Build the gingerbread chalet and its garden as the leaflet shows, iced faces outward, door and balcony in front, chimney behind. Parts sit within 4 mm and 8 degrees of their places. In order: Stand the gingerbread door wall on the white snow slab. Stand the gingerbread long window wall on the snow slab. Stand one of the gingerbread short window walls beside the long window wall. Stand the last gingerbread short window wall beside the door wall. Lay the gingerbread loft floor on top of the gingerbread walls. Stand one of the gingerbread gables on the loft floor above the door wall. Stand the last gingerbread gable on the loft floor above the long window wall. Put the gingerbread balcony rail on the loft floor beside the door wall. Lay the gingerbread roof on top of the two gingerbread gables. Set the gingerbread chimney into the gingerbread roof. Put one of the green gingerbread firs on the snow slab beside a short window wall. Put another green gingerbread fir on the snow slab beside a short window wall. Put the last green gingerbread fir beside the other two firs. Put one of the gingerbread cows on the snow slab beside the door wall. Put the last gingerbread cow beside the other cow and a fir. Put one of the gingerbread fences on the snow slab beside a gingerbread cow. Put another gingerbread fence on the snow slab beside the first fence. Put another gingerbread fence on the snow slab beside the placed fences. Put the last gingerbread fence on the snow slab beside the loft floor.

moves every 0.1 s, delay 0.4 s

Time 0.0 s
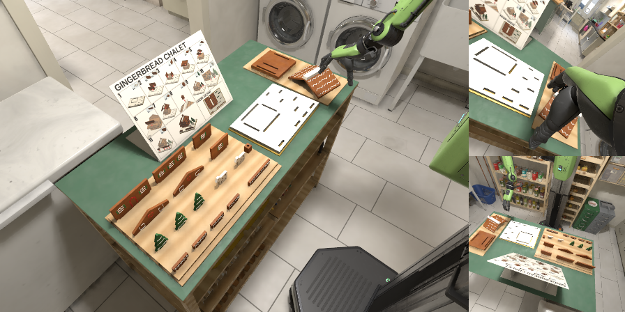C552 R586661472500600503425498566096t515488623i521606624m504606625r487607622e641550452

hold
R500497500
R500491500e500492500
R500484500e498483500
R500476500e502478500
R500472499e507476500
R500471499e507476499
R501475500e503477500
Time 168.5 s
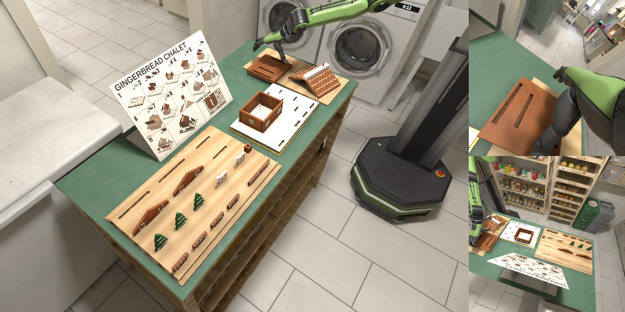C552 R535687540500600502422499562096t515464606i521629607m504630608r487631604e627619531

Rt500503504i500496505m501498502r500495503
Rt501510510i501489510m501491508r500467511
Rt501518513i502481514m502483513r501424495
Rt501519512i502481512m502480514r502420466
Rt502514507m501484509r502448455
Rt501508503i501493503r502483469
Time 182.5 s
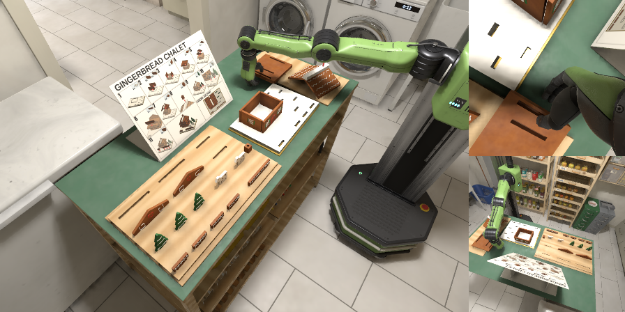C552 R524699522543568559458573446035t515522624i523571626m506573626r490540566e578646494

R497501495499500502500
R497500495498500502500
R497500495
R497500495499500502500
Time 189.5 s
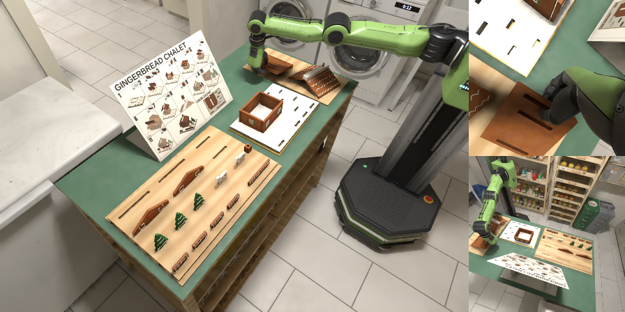C552 R531690529538573557454568443016t515536624i523566625m506566625r490543556e588636505

R504496504501500499500
R504495504501500499500
R503495503501500499500
R503496503501500499500
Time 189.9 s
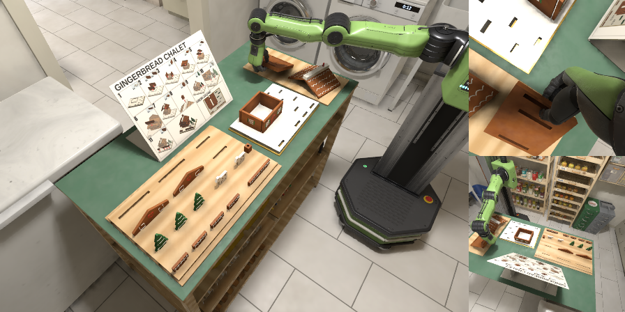C552 R532688531540572558455570444015t515536624i524566624m506565624r490543556e588637505

R503497503501500499500
R503496503501500499500
R503495503501500499500
R503496504501500499500
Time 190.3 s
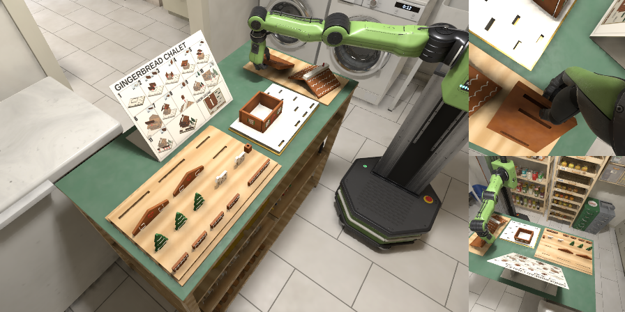C552 R533687533541570559456571445014t515536624i524566624m506565624r490543556e589638506

R504496504501500499500
R504496504501500499500
R503496503501500499500i499498500
R502496502
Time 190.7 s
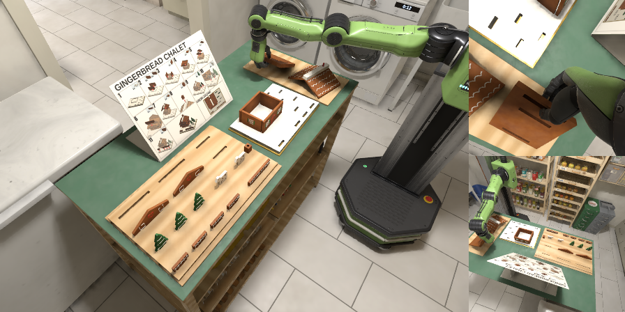C552 R534685534542569560457573446014t515536624i524566624m506565624r490543556e589638507

R502498501
hold
hold
hold
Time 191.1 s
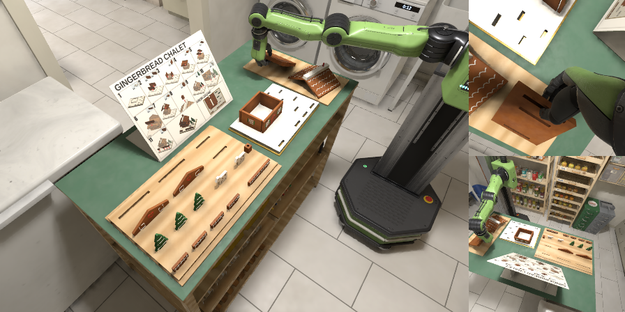C552 R535684536543567560459574447013t515537623i523565624m506565624r490543556e589639507

hold
hold
R501499500500500500500
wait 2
Rt500505499i500497500m500496499
Rt501511496i500494498m500493497r500500501
Rt501513496i500493498m499492497
Ri499493498m499491497
Rt501512496r500500499
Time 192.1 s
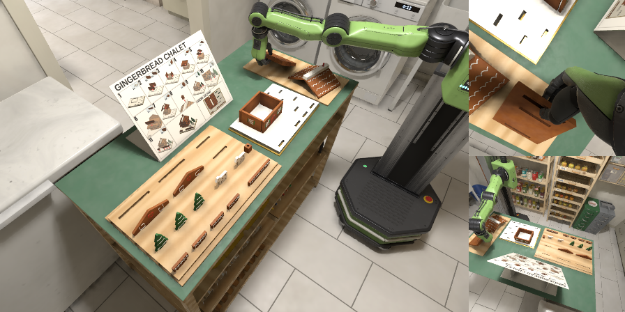C552 R535683536543567561459574447012t515538623i523565625m506564624r490543556e589639508

Ri499493498
R500499500
R500494500e500495500
R500486500e500486500
R501479500e500479500
R501475499e500478500
R501476499e500479500
R500481499t501515495m500494498e500480500
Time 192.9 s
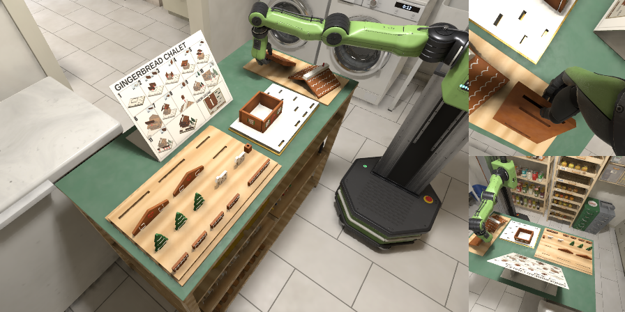C552 R535682536543567561459574447010t515539623i523564625m506563624r490543555e589638508

R500490500e500488500
hold
Rt500516493
hold
